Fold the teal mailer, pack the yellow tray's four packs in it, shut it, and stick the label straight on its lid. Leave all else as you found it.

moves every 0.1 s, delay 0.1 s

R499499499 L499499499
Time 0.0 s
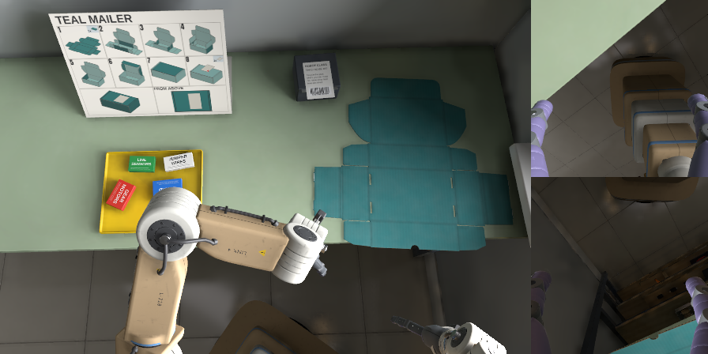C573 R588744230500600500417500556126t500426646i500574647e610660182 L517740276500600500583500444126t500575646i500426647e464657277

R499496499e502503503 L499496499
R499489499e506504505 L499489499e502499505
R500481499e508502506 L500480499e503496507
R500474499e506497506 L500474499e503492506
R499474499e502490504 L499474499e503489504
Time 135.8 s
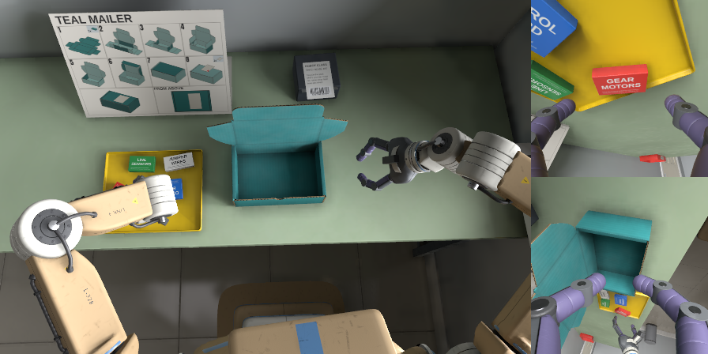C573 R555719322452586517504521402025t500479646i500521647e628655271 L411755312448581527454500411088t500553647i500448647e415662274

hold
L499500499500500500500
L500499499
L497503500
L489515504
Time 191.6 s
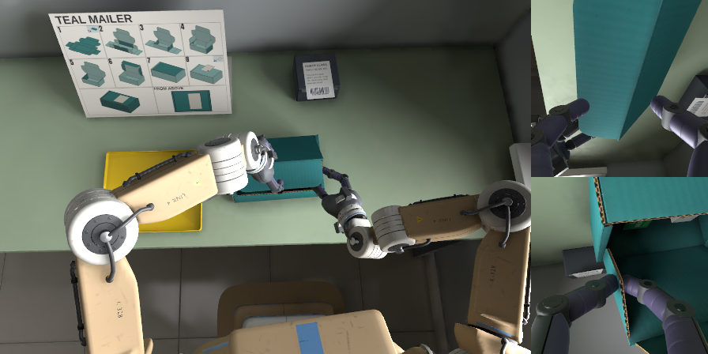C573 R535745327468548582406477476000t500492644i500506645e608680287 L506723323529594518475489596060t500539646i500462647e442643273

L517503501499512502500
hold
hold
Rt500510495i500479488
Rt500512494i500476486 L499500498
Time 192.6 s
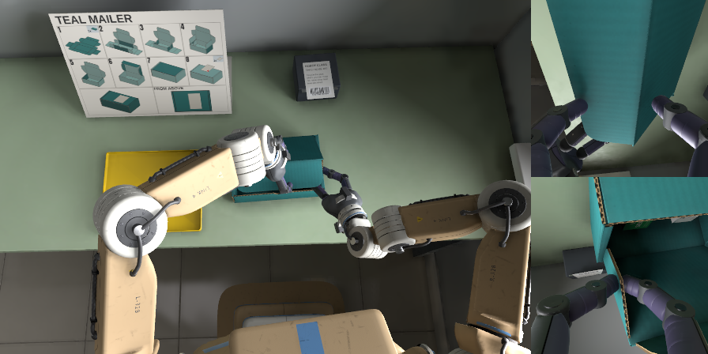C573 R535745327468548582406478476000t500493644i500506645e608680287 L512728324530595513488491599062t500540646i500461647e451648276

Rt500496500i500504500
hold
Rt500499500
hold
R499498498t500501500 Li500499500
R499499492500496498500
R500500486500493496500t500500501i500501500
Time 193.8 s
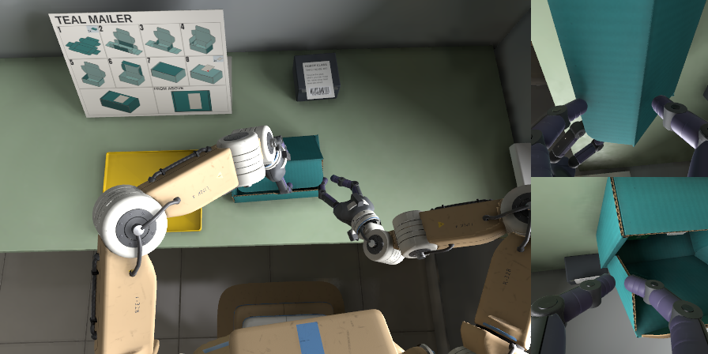C573 R540745322463553577407479470008t500488644i500512645e618675283 L512728324530595513488491599062t500540646i500461647e451648276

R528489534488496500500t500500501i500500501e529488479
R517489543489493502500t500504498i500495498e515492488
R506495547490491503500t500501501i500500501e499496500
R495500547490490503500t500504498i500494498 L498503499501500500500
R486504545490490503500t500501501i500500501 L498507498502499500500
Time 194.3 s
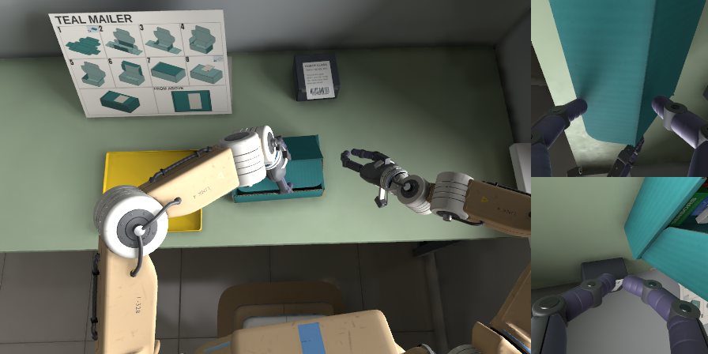C573 R554742341457567561410470469005t500489645i500510645e629670275 L512728324530595513488490599062t500540646i500461646e450648276

R475508537491490504500t500505498i500493497 L499509497502499500500
R465512531491490504500t500500502i500500502 L499508497502500500500
R458515524492491504500t500503501i500499502 L499509497502500500500
R455517518492491505500i500499502 L499510497502499500500
R455520509492491505500t500503500 L499510497502499500500
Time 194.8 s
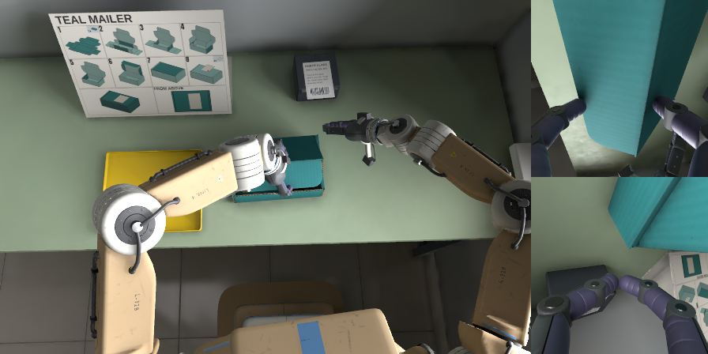C573 R542746359445572541418459460000t500491645i500507645e608676287 L512732324530594516488488598064t500540646i500460647e449649277

R459521501493492505500t500508496i500488494 L499509498502499500500t500495500i500509499
R470519494495494503500t500518490i500474485 L499506498t500494500i500512499
R482516490497496502500t500522487i500468479 L499503498501500500500
R492509491t500515492i500477487 L499504501505498501500e502499499
Rt500508496i500487494 L498506504510496501500
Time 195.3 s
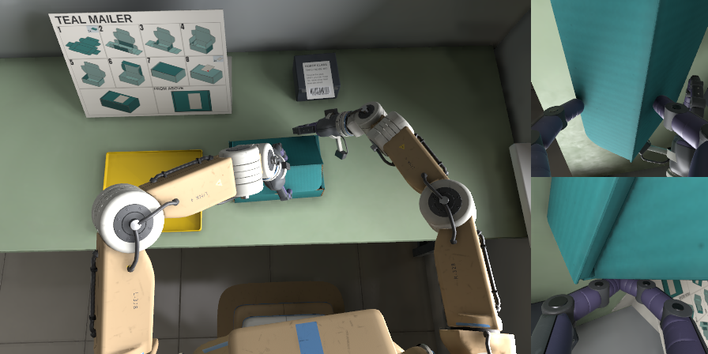C573 R523757361434572523427448455000t500495645i500505646e585689290 L512736323530594519486484598066t500540646i500458647e449651278

R500499498t500500499i500497499 L498505505512495501500t500494500i500510499
Rt500500499i500498499 L497504505512496501500t500494499i500508499
Ri500498499 L498504503512496501500t500494499i500508499
L498504502512496501500t500495499i500508499
Rt500502499 L499504501511496501500t500495500i500508499
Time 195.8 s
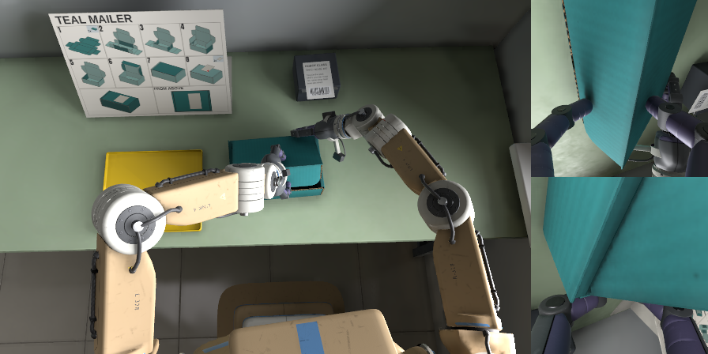C573 R522759360434572522428448455000t500492645i500506646e585690290 L512738326526589537481467592050t500533645i500466646e450650277

L499504501509497501500i500508499
L499502501506498501500t500496500
Lt500496500
Li500508499
hold
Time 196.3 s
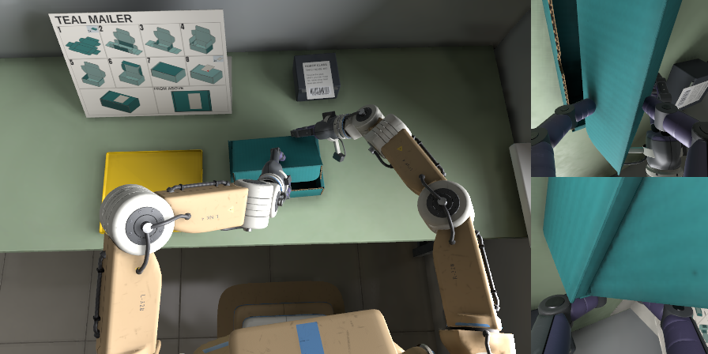C573 R522759360434572522428447455000t500492645i500506646e585690290 L511740327523582552477453585044t500530645i500469646e453650277

hold
hold
L499505499504498500500
L498510499508496500500t500496499
L498513497509496501500
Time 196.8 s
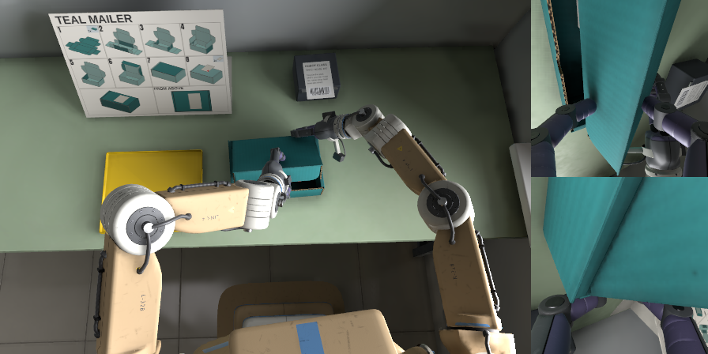C573 R522759360434572522428448455000t500492645i500506646e585690290 L511740327522581554477451584042t500529645i500470646e453650277

L499512495508496501500
L499512494507497501500
L499510494505498501500t500498500i500505499
L498506494496501500500t500499500i500502500
L498501493487504499500t500501500i500499500
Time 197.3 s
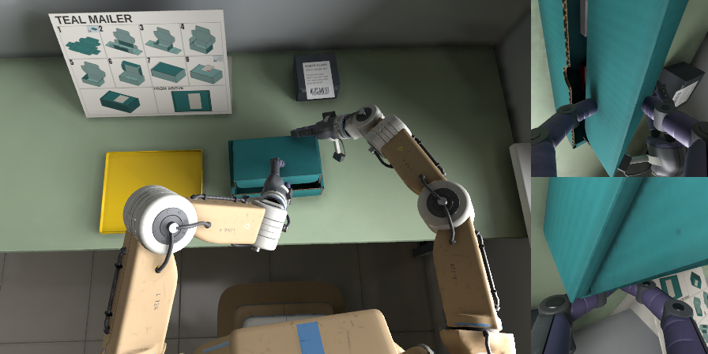C573 R522759360434572522428447455000t500492645i500506646e585690290 L511746325518574565473440575041t500529645i500471646e460655278

L497500494484505498500t500501500i500498500
L498501494485505498500
L498503493486505499500t500500499i500498500
L499505492487504499500t500502500i500495500
L499508492489503499500t500503500
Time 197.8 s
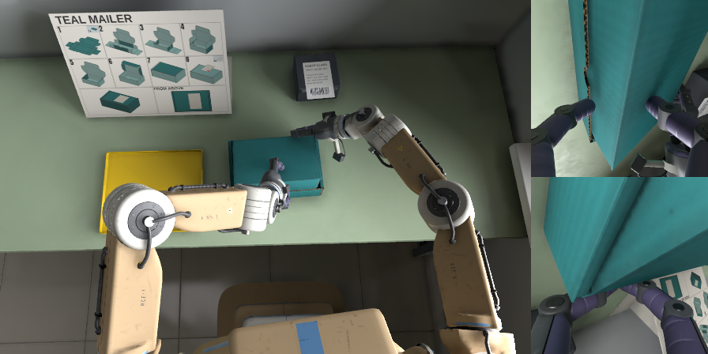C573 R522759360434572522428447455000t500492645i500506646e585690290 L511748322524586545479460589049t500534646i500469646e451654279

L499510493490503499500t500502500
L499510494491503499500t500501500
L499509496492503499500i500499501
L499508497493502499500t500499501i500499501
L499507498495501500500t500498501
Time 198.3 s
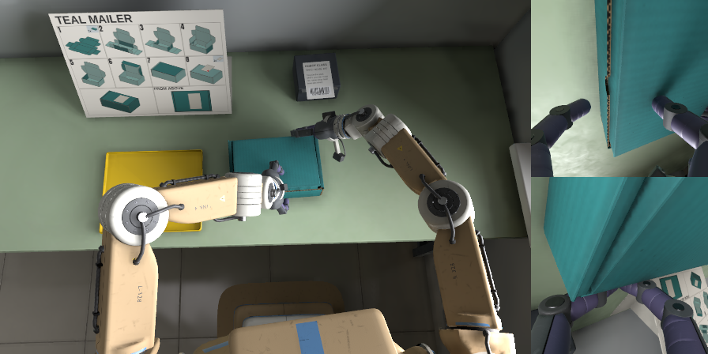C573 R522759360434572522428448455000t500492645i500506646e585690290 L511752319528592529483475595059t500540646i500464646e448658281

L499505498497501500500
L499503498t500497500
L500502499t500496500
hold
Lt500496500
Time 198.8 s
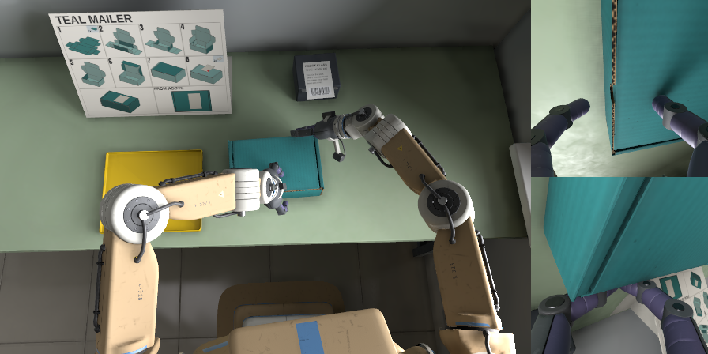C573 R522759360434572522428448455000t500492645i500506646e585690290 L511755319528593524484480597060t500540646i500463647e448660281

L500500498t500496500
R502497498t500503499 L500498498t500498500i500501500
R513489500 L499488498t500495499i500507499
R526480503i500497498 L498477500t500490498i500514497
R536471504 L496475503499500499500t500482496i500526493
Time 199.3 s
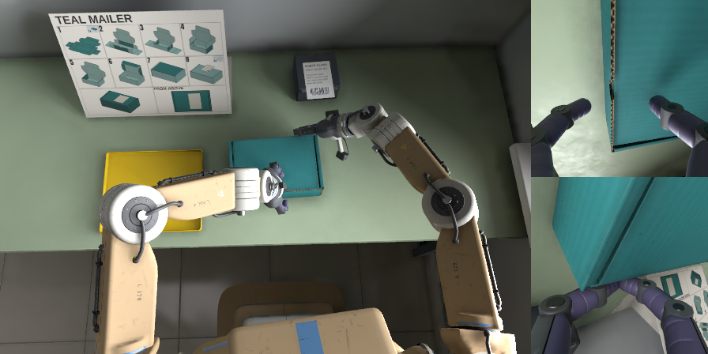C573 R525756361434572523428448455000t500493645i500506646e587689290 L511752319529593524484480597052t500536646i500466646e448660281

R538468502501499500500 L495482506t500481495i500527492
R532470499505497498500t500501500i500499500 L493489509499501498500t500503501i500493502
R523477496510495496500t500497500i500503500 L491494510499501498500t500507503i500486505
R514484494515492493500t500495501i500506501e521479494 L490496511499501498500
R507489492519490492500t500494501i500506501 L490496511498501498500i500497502
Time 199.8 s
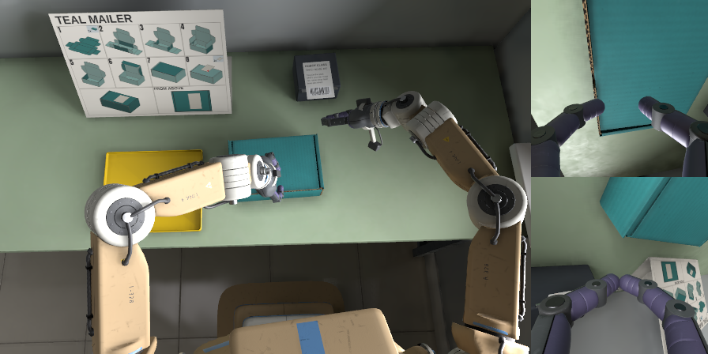C573 R541743362435571527428456446000t500491645i500508646e602678288 L508746323531592522485482597036t500528645i500475646e444656280

R503491491522489491500 L490496511t500496500i500508499
R502493492523488490500t500497500i500504500 L490496510499500498500t500496500i500504500
R502494493523488490500i500502500e514499495 L490496510499500498500t500498500i500501500
R501496496522489489500t500498500i500503500e511502496 L490496511499501498500t500492498i500511497
R501498499521490487500i500501500e505501498 L491496511499501498500t500496500i500502500
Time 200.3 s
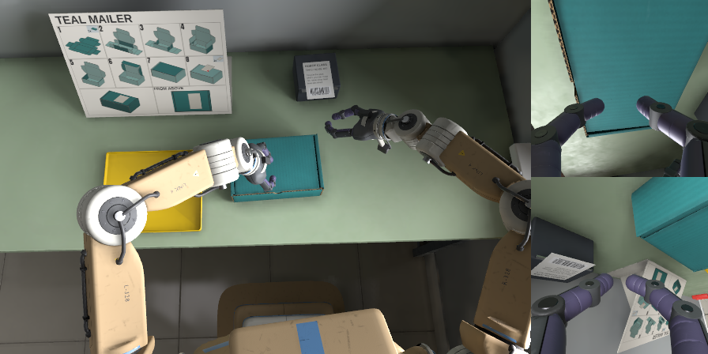C573 R543740360440568543438494422012t500486646i500514647e612670284 L503744329534592519485485598031t500525646i500477646e440657280

R500500503520490486500t500498500i500502500 L490496510499500498500t500494499i500509498
R499500505521491485500e498506502 L490496511499500498500t500487496i500519493
R499502505520491485500t500497500i500503500e499510502 L490497511499501498500t500497501i500502502
R500503505521491484500t500498500i500502500 L490496511499501498500t500499502i500498503
R499502506520491485500t500497500i500503500 L491496510499500498500t500502501i500498502
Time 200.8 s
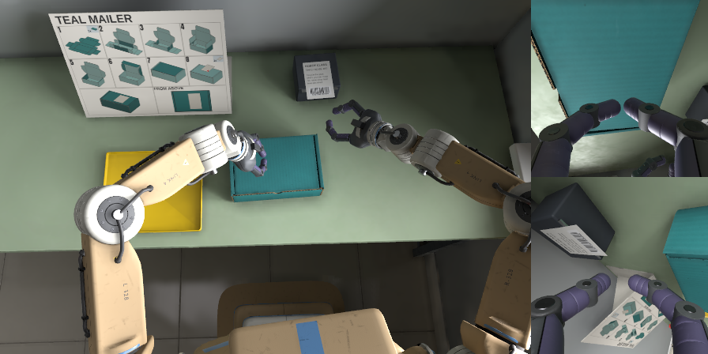C573 R544741362448564556455535418016t500483646i500516647e614671284 L499743335538591517486488598002t500512643i500493642e438659280

R499502506520491485500e496509503 L491496510499500498500t500488495i500517492
R500502506520491485500t500497500i500503500e499516503 L491496510499501498500t500496501i500503501
R500502506521491485500e501519502 L490496511499501498500t500500502
R500503506521491485500i500502500e500519502 L490497510t500501503i500497504e503506502
R500503506521491485500e499519502 L491496510499500498500t500496500i500502501e507507503
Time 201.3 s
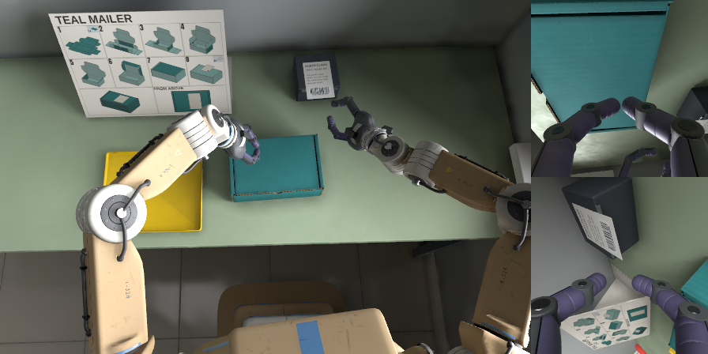C573 R544742366454554570483572433024t500479646i500520647e614676284 L494742341541590514487491599001t500511645i500493645e438662281

R500502505520492486500e499520501 L491496509499501498500t500495500i500504500
R500501503513495491500e500516500 L494497505t500495500
L498498501t500495498i500509496
Lt500485493i500523488
R500498498500500500500 Lt500490495i500516492
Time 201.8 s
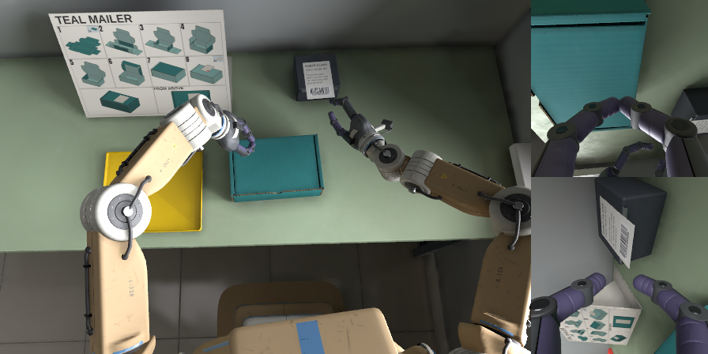C573 R544743369455543578504588453025t500479646i500521647e615683284 L491741346543589512488492599000t500507646i500494647e440663282

R499501500t500501500i500499500 Lt500497499i500506498
R495510507 Lt500498499i500505498
R491520515i500498500 Li500504498
R491522519i500499500
R492519518t500501500i500498500 Lt500497498
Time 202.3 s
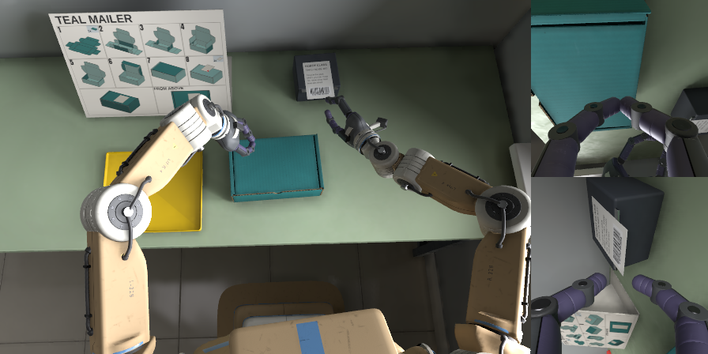C573 R542748373455544578505588453024t500480646i500520647e611687286 L491740346543589513488492599000t500508646i500495647e440663282

R494512516i500499500 Lt500498498
R496505514i500499500
R497501513t500501500
R498500512
R500500507
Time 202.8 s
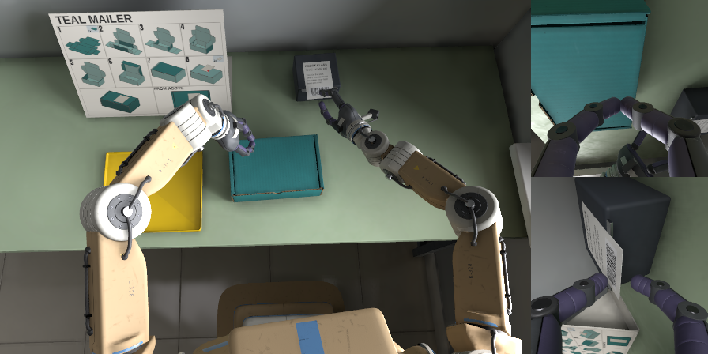C573 R539755383455544578505588453021t500481646i500518647e601695288 L491740346543589513488492599000t500508645i500495646e440663282

hold
R500498498
Rt500505500i500495500
hold
Rt500505500i500495500
Rt500505500i500494500 Li500504498
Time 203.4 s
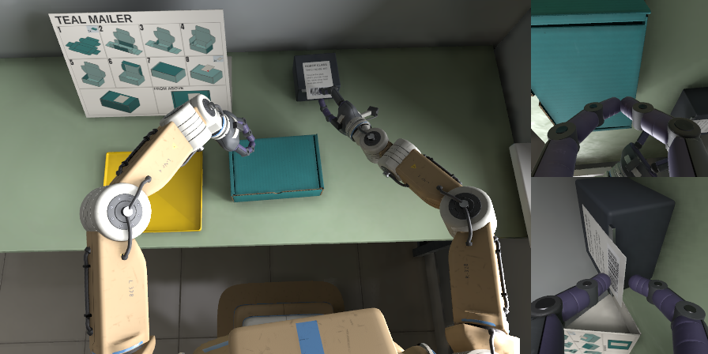C573 R539755384455544578505588453016t500483646i500517647e598696288 L491740346543589513488492599000t500508645i500495646e440663282

Rt500505500i500495500
Rt500505500i500494500
Rt500505500i500494500
Rt500505500i500494500 Lt500498499
Rt500507496i500489494 Li500503499
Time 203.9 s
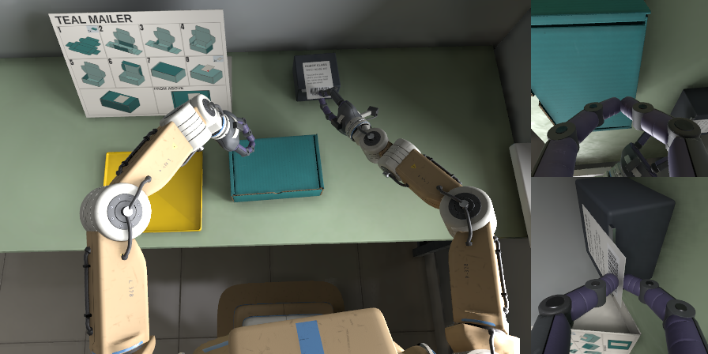C573 R539755384455544578505588453000t500491646i500508647e598696288 L491741346543589513488492599000t500508645i500495646e440663282

Rt500514492i500478487
R500497498t500520488i500470480
R500491498i500473483
R500483499i500472482
R500477498i500473483
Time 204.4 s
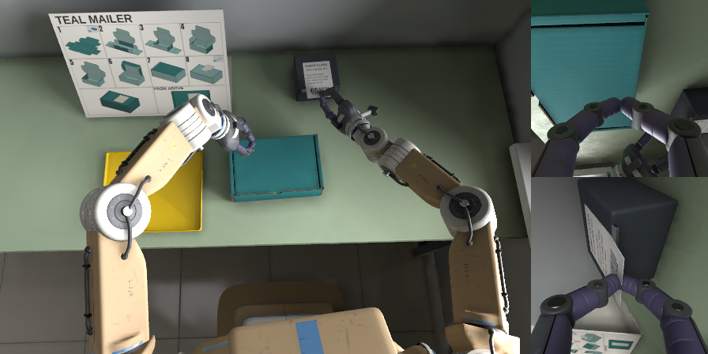C573 R539754385455543578504588453000t500494645i500505646e599695288 L491741346543589512488492599000t500508645i500495646e440663282

R501474497
R501469496
R500467495
R500466494e506476499
R500467493
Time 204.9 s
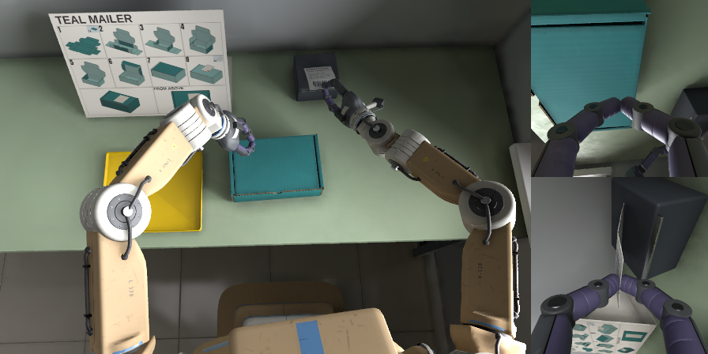C573 R540742384455543578504588453000t500494645i500505645e603685288 L491740346543589513488492599000t500508645i500495646e440663282

R500478495
hold
R500498499
hold
R498498495
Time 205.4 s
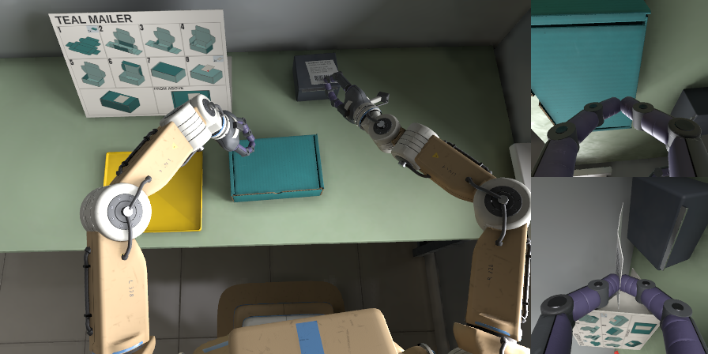C573 R540732382455544578505588453000t500494645i500505645e606679288 L491740346543589513488492599000t500508645i500495646e440663282

R490498481
R480498465
R474497456
R474497455
R473498454499501500500e493492501 Li500504498
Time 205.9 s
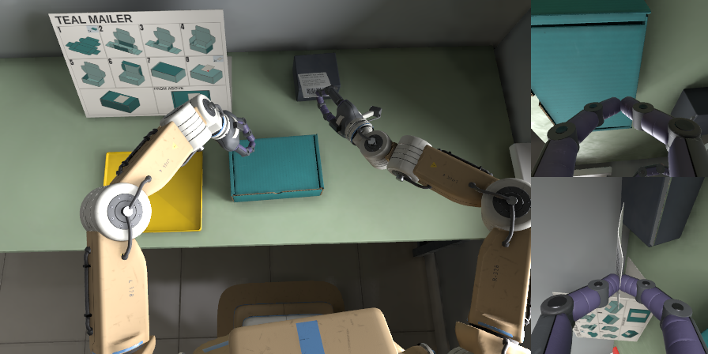C573 R533732370455543578504588453000t500494645i500505645e608677287 L491740346543589512488492599000t500508645i500495646e440663282

R474499456
R474500456
R474502455
R474502454
R473503454
